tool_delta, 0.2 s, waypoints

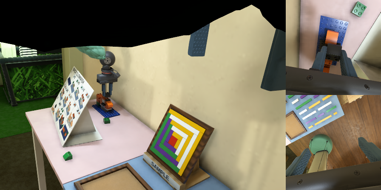R 93 54 249, 0 100 0, 35 0 -94, 110. L -176 545 1328, 0 100 -1, -82 0 -57, 30. Base. Camera 672, 2 38 93, 100 -6 0

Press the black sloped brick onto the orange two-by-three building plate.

R500500500 L472494503500499499470 B500500500
